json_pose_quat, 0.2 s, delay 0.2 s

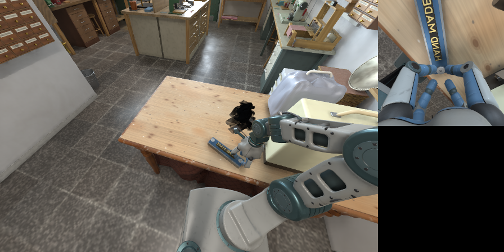R 351 -52 76, 0 0 -100, 1 -100 0, 34, tips 0 -27 157, 26 0 158, 0 26 158, -26 0 158. Camera 14 175 726, 60 10 -79, 17 -99 0
{"arm": {"position": [0.351, -0.052, 0.076], "rotation": [0.000, 1.000, 0.004, -0.001], "gripper": 0.034, "thumb": [0.000, -0.027, 0.157], "index": [0.026, 0.000, 0.158], "middle": [0.000, 0.026, 0.158], "ring": [-0.026, 0.000, 0.158]}}

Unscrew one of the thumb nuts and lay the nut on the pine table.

{"arm": {"position": [0.351, -0.053, 0.071], "rotation": [0.001, 1.000, -0.021, 0.000], "thumb": [0.000, -0.026, 0.157]}}
